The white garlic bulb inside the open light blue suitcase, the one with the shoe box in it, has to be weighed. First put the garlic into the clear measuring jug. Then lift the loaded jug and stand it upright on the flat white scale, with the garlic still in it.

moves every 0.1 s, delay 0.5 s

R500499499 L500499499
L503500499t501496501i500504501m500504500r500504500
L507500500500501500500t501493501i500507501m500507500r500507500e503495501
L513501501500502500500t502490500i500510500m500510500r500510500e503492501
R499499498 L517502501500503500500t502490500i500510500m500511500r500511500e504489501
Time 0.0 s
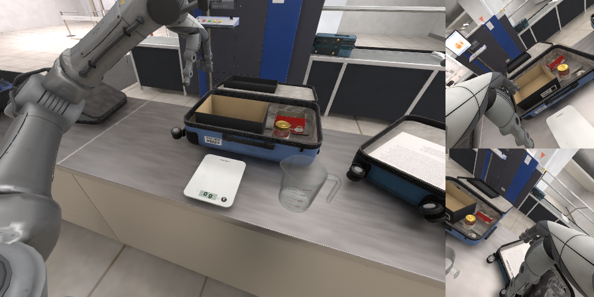C539 R615527339500600500534500594104t509490633i525612635m507613635r489613631e646534260 L489543384499600499466499406104t509510633i525388635m506387635r489387631e411547345

L521503502499504500500t502491500i500509500m500510500r500510500e509489503
L524503503499504500500t500488501m500505500r500505500e514490505
L528504503500505499500t500499500i500499500m500501500r500501500
L530505503500505499500t500500499i500501500m500502500r500501500
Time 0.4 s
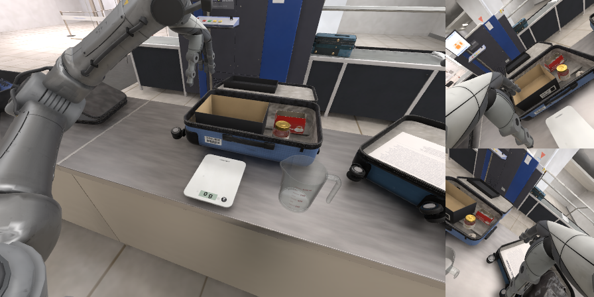C539 R615527339500600500534500594104t509490633i525612635m507613635r489613631e646534260 L493544385499600499465499407088t510501634i525397636m506396635r489396631e412545345

L532505504500505499500t500490499i500506500m500504500
L535507505499506500500t501472497i499516499m500509499
L537507505499507500500t500502500i500499499m501500500r500501500
L539506505500507499500t498510500i500496499m500499500r500502500
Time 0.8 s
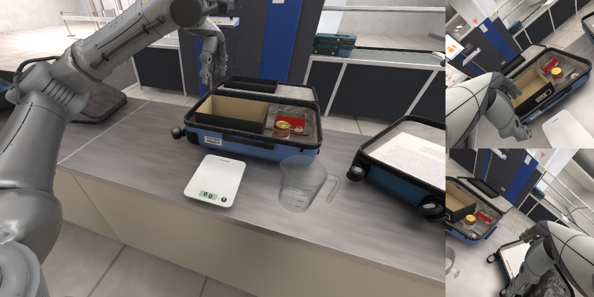C539 R615528339500600500534500594104t509490633i525612635m507613635r489613631e646534260 L501545386498600498459497409072t512491635i525403636m506403635r489402631e417541347

L540507505500506499500t497517501i501492500m500495501r500501500
L540508506500507500500t499507500i500497500
L541509506500507500500
L541510505499507499500
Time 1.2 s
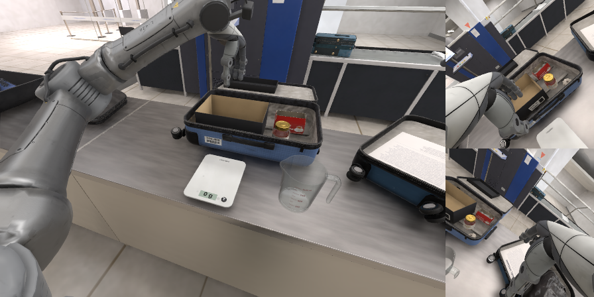C539 R615528339500600500534500594104t509490633i525612635m507613635r489613631e646534260 L516548388498600496452495413049t514476633i524413635m507409635r489403631e429542351

L543511504499507499500
L544514504500507499500
R499499499 L543517504500507499500
L541518504500507499500
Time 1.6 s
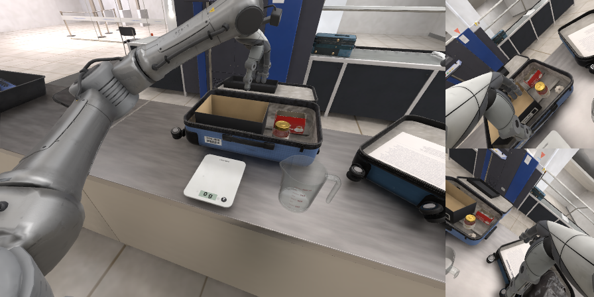C539 R615528339500600500534500594104t509490633i525612635m507613635r489613631e646534260 L533552391497600495443494418072t511493634i525405635m507404636r489405631e443543353

L539519504500507499500
L537520504500507499500
L533521505500506499500
L529523504500506500500
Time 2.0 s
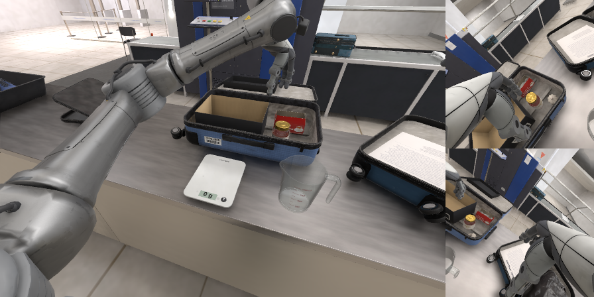C539 R615528339500600500534500594104t509490633i525612635m507613635r489613631e646534260 L551558393497600493435493424073t511493634i525405635m507404636r489405631e459545353

L524525503500506500500
L520527501500506499500
L515528501500505499500
L511527501500504499500
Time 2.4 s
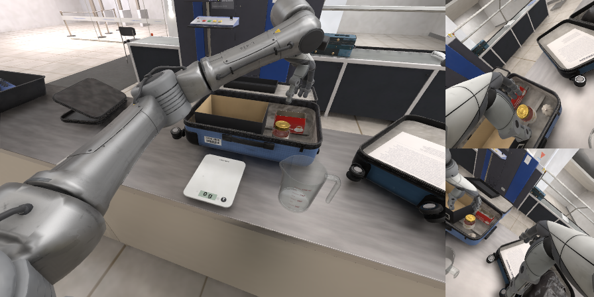C539 R615528339500600500534500594104t509490633i525612635m507613635r489613631e646534260 L566566395496600492428492431073t511493634i525405635m507404636r489405631e473547351

L507525500499504499500
L503522500499504499500
L500518499
L499514499500502500500
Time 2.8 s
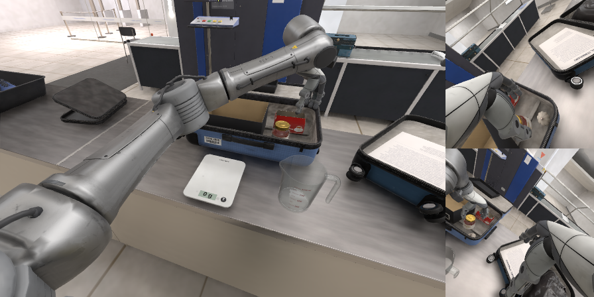C539 R614528339500600500534500594104t509490633i525612635m507613635r489613631e646534260 L576577396495600491423491437073t511493634i525405635m507404636r489405631e481552349

L498508499
hold
L498500499
hold
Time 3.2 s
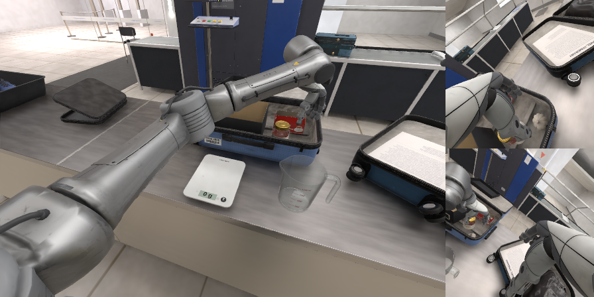C539 R614528339500600500534500594104t509490633i525612635m507613635r489613631e646534260 L578587396495599490419490442073t511493634i525405635m507404636r489405631e483557348

hold
hold
hold
L497498499
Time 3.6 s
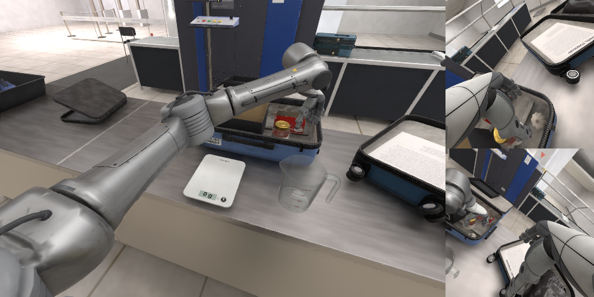C539 R614528339500600500534500594104t509490633i525612635m507613635r489613631e646534260 L578590396495599490419490442073t511493634i525405635m507404636r489405631e483558348

L497497498
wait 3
L499502500501502499500t500499500i500501500r500502500
L499504500501504499500t500491500i500506500m500503499
L498507500501505498500t500499500i500502500m500501499r500501500
L498508500501506498500t500494500i500504501m500502500
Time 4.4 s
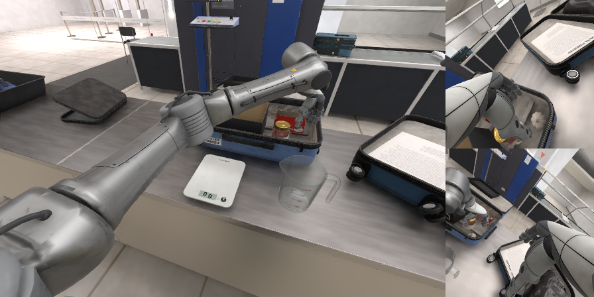C539 R614528339500600500534500594104t509490633i525612635m507613635r489613631e646534260 L578589396495599490419490442073t511493634i525405635m507404636r489405631e482558348

L498510500501507498500t500503500i500498500
L498511500501508497500i500499500
L498513499501509497500
L497514500501509497500
L498514500501507498500
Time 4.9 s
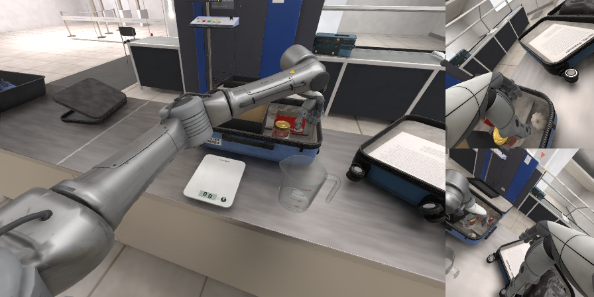C539 R614528339500600500534500594104t509490633i525612635m507613635r489613631e646534260 L578592396496600492416492447066t512489634i525408635m507406635r489406631e481561348

L498515500501504499500
L499515499
L498515499
L498515499
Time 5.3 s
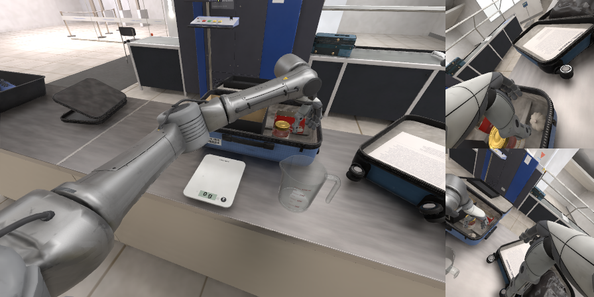C539 R614528339500600500534500594104t509490633i525612635m507613635r489613631e646534260 L577597397499600494410496457068t512491634i525407635m507407635r489406631e479565348

L499515499
L499514499
L498512498
L498510498
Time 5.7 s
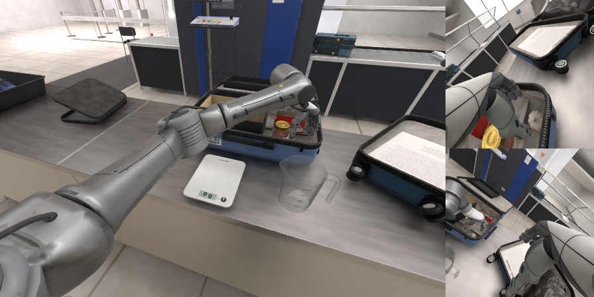C539 R614528339500600500534500594104t509490633i525612635m507613635r489613631e646534260 L577603397499600495407497462068t512491634i525407635m507407635r489406631e479569348

L498509499
L499507499
L499505498
L499502498
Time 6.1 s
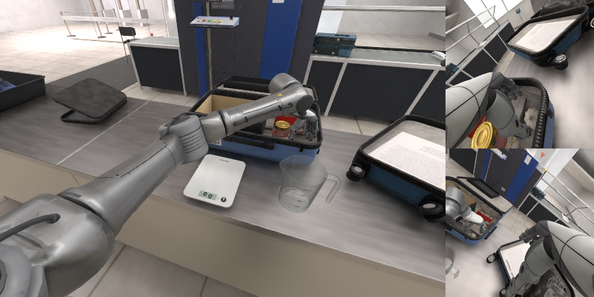C539 R614528339500600500534500594104t509490633i525612635m507613635r489613631e646534260 L577610397499600495408497462068t512491634i525407635m507407635r489406631e479572347

L498500499
hold
hold
L499501499
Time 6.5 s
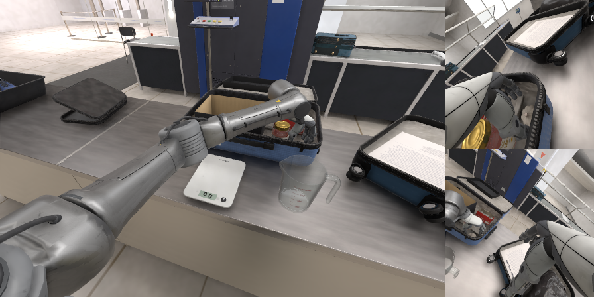C539 R614528339500600500534500594104t509490633i525612635m507613635r489613631e646534260 L577614397499600495408498462068t512491634i525407635m507407635r489406631e479574347

L499504499
L499507499
L499508499
L499509499
L499511499500501500500
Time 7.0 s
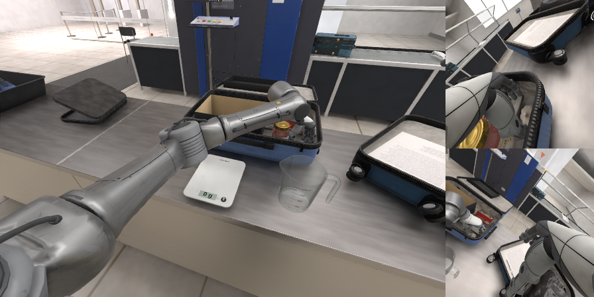C539 R614528339500600500534500594104t509490633i525612635m507613635r489613631e646534260 L577614397499600495408498462068t512491634i525407635m507407635r489406631e479575347

L498512498
L498512498
L498511499
L498509499
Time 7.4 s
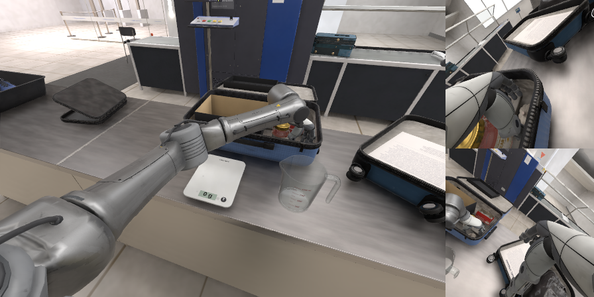C539 R614528339500600500534500594104t509490633i525612635m507613635r489613631e646534260 L577618397499600495408497462068t512491634i525407635m507407635r489406631e479576346

L498507499
L499505498
hold
hold
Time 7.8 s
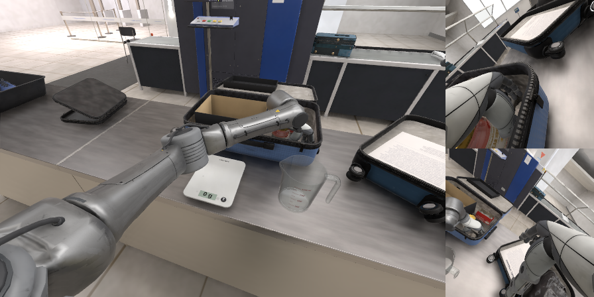C539 R614528339500600500534500594104t509490633i525612635m507613635r489613631e646534260 L577623396499600495407497463068t512491634i525407635m507407635r489406631e479579345

L498502499499500500500
hold
Lt500499500i500502500m500502500r500502501
Lt501496500i500505500m500505500r500505501
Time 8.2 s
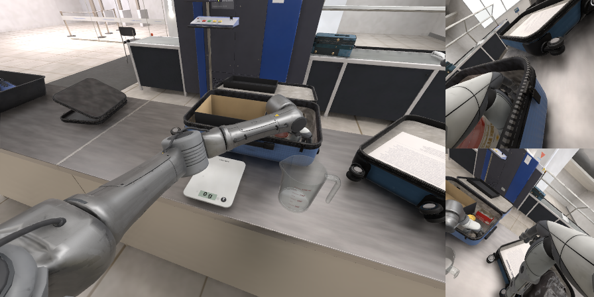C539 R614527338500600500534500594104t509490633i525612635m507613635r489613631e646534260 L577625397500600495407498463068t512491634i525407635m507407635r489406631e479580345

Lm500505500
Lt501496500i500505500m500505500r500505500
Lt501496500i500505500m500505500r500505500
Lt501496500i500505500m500505500r500505500
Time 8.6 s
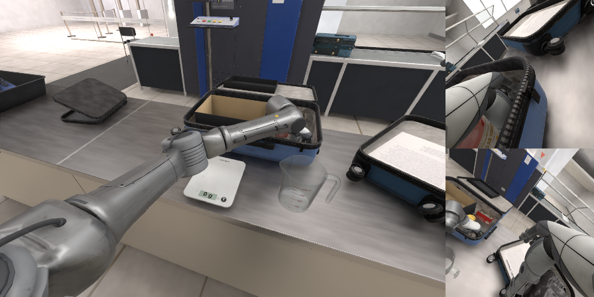C539 R614528339500600500534500594104t509490633i525612635m507613635r489613631e646534260 L577625397500600495407498463068t512491634i525407635m507407636r489406631e479581345

Lt501496500i500505500m500505500r500505500
Lt501496500i500505500m500505500r500505500
Lt501496500i500505500m500505500r500505500
Lt500501500i500505500m500500499r500505500
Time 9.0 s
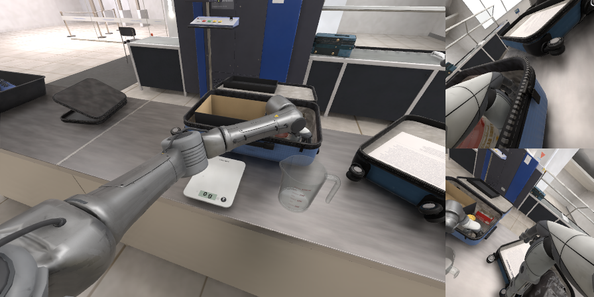C539 R614528339500600500534500594104t509490633i525612635m507613635r489613631e646534260 L577625397500600495407498463056t513486634i525414635m506414636r489408631e479581345

Lt500496499i500502499m500501499r500507500
Lt501489499i500504499m500503499r500509501
Lt501481497i499507498m500505499r500509501
Lt501482497i499508499m500506499r500507500
Lt501483497i499510499m500507499r500505500
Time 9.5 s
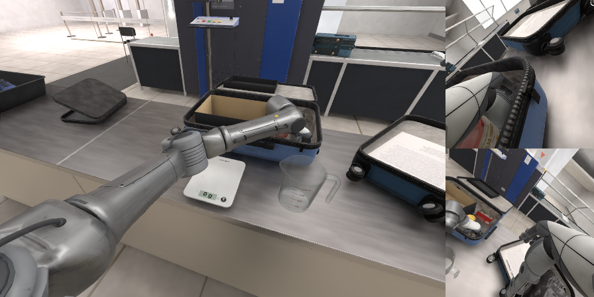C539 R614528339500600500534500594104t509490633i525612635m507613635r489613631e646534260 L577625397500600495407498463048t513484634i525420636m506418636r489412631e479581345

Lt501483498
Lt501484497
Lt501483497
Lt501483497
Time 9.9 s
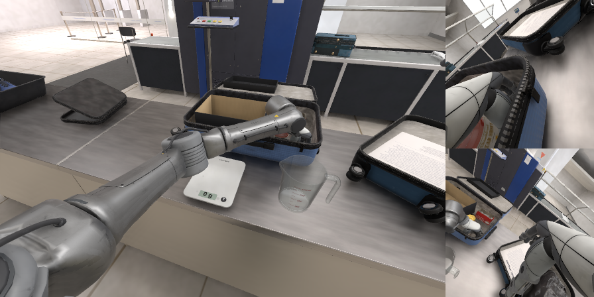C539 R614528339500600500534500594104t509490633i525612635m507613635r489613631e646534260 L577626397500600495407498463046t513482634i525420635m507418635r489421632e479581345

Lt501483497
L499498498t501483497
L499495498t501483497
L498491499t501483497e501492502
L498487500t501483497
L498484500t501483497
L499483499t501483497
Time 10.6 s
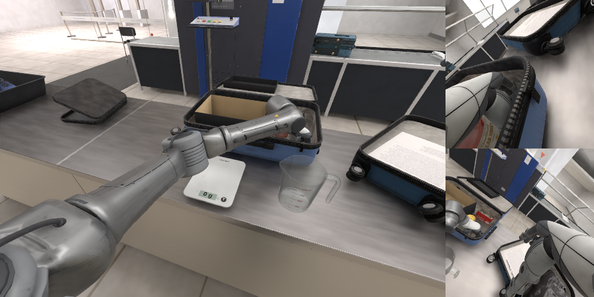C539 R614528339500600500534500594104t509490633i525612635m507613635r489613631e646534260 L577626397500600495407498463046t513482634i525420636m507418635r489425632e479580345

L500482500t501483497
L500481500t501483497
L499479499t501483497
L497478499t501483497
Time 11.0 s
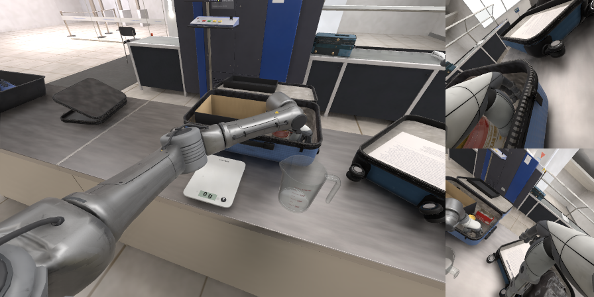C539 R614528338500600500534500594104t509490633i525612635m507613635r489613631e646534260 L577622397499600495407497463046t513482634i525420636m507419636r489425632e479577346

L497476499t501483497
L498475499t501483497
L499474498t501483497m500507498
L498474498t501483497
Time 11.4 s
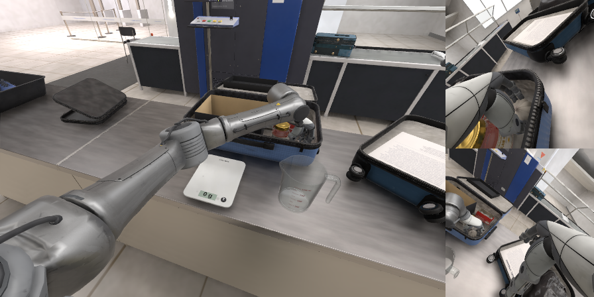C539 R614528339500600500534500594104t509490633i525612635m507613635r489613631e646534260 L577614397499600494407497463046t513482634i525420636m507419636r489425632e479574347

L498472498t501483497
L498471498t501483497
L498471497500499500500t501483497
L499471495t501483497
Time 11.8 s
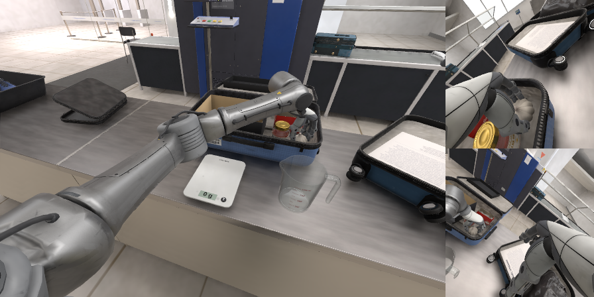C539 R614528339500600500534500594104t509490633i525612635m507613635r489613631e646534260 L577605397500600494407498463046t513482634i525420636m507419636r489425632e479569348

L498472492500498500500t501483497
L497471489501497500500t501483497
L494474484501496500500t501483497e492488504
L493477479501497500500t501483497
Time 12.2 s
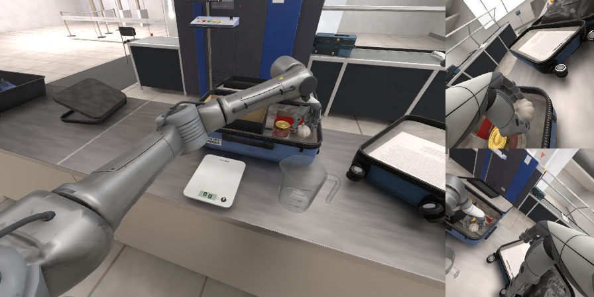C539 R614528339500600500534500594104t509490633i525612635m507613635r489613631e646534260 L577593396500600495407498462046t513482634i525420636m507419635r489425632e479563349

L492482476500497501500t501483497
L493486474500497501500t501483497
L492491472500497500500t501483497
L492495471500497500500t501483497
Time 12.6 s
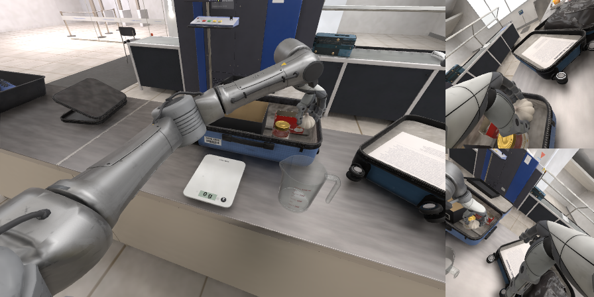C539 R614528339500600500534500594104t509490633i525612635m507613635r489613631e646534260 L576582392500600496409498459046t513482634i525420636m507419635r489425632e476558350

L491497472500497500500t501483497
L490499472500497501500t501483497
L491500472500497501500t501483497
L491501473500497501500t501483497
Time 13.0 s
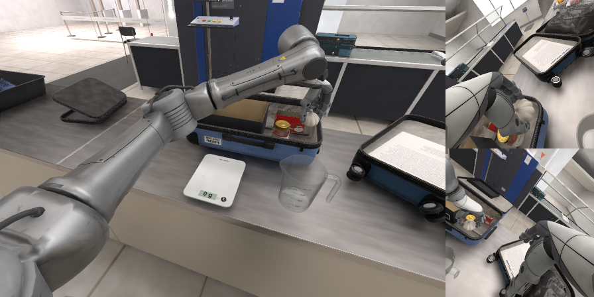C539 R615527339500600500534500594104t509490633i525612635m507613635r489613631e646534260 L574576382500600497411498454046t513482634i525420636m507419635r489425632e471557351

L492502473500497501500t501483497
L492503474500497500500t501483497
L493504475500498500500t501483497
L493504477500498501500t501483497
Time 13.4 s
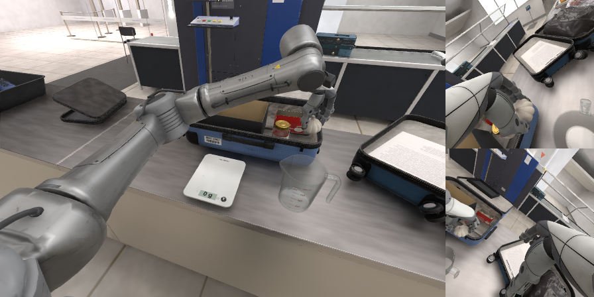C539 R614527339500600500534500594104t509490633i525612635m507613635r489613631e646534260 L570575370500600498413498450046t513482634i525420636m507419635r489425632e466559352

L493505479500498501500t501483497
L494506480500498500500t501483497
L493508481500498500500t501483497
L494508483500498501500t501483497
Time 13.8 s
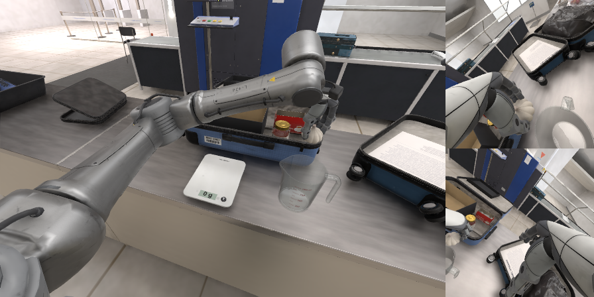C539 R614527339500600500534500594104t509490633i525612635m507613635r489613631e646534260 L567577360500600498415499447046t513482634i525420636m507419635r489425632e464562352

L495509485500498501500t501483497
L496509488t501483497
L496509490t501483497
L496508492500500500500t501483498
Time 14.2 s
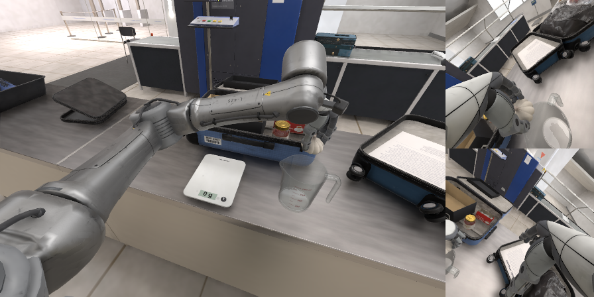C539 R614527339500600500534500594104t509490633i525612635m507613635r489613631e646534260 L565580352499600499417499444046t513482634i525420636m507419635r489425632e463565352

L497507494t501483498
L498506495t501483497
L499504497t501483497
Lt501483497
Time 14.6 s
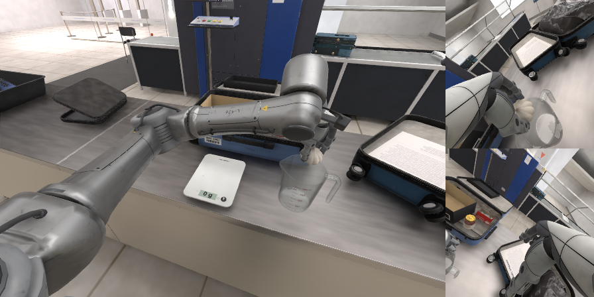C539 R615527339500600500534500594104t509490633i525612635m507613635r489613631e646534260 L564584347499600499418498442046t513482634i525420636m507419635r489425632e462568352

Lt501483497
Lt501483497
Lt501483497
L498501500t501483497
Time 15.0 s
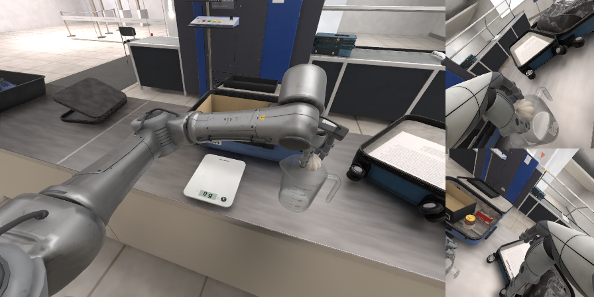C539 R615527339500600500534500594104t509490633i525612635m507613635r489613631e646534260 L563587345499600499418498442046t513482634i525421636m507419635r489425632e462570352

L499504500t501483497
L499508499t501483497
L499509499t501483497
L499511499501500499500t501483497
L499513499t501483497
L499514499t501483497
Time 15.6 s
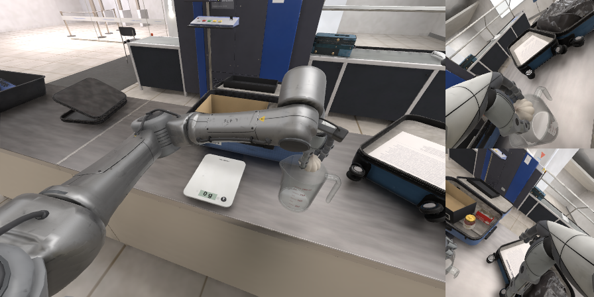C539 R614527339500600500534500594104t509490633i525612635m507613635r489613631e646534260 L563588345499600499418498442046t513482634i525421636m507419635r489425632e462570351

L498513500t501483497
L498512500t501483497
L498512500t501483497e496504499
L499509499t501483497e498503499
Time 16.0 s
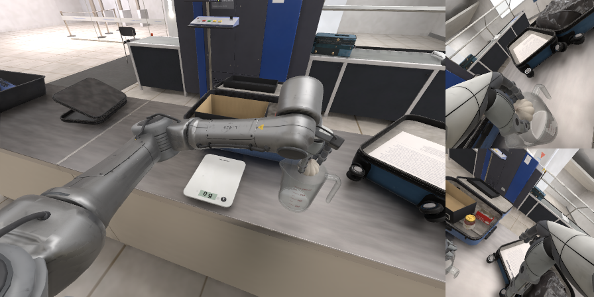C539 R614527339500600500534500594104t509490633i525612635m507613635r489613631e646534260 L563593345499600500418499442046t513482634i525421636m507419635r489425632e461574351

L499505500t501483497
L499503499t501483497
Lt501483497
Lt501483497
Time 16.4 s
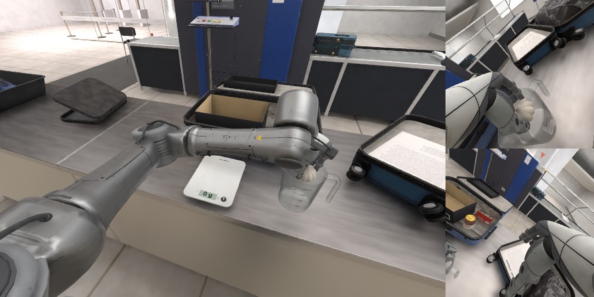C539 R614527339500600500534500594104t509490633i525612635m507613635r489613631e646534260 L563599345499600500418499442046t513482634i525421636m507419635r489425632e460577350

Lt501483497
Lt500487498i499507498m500505498
Lt500496500i500502500m500502500
Lt500501500i500499500m500499500
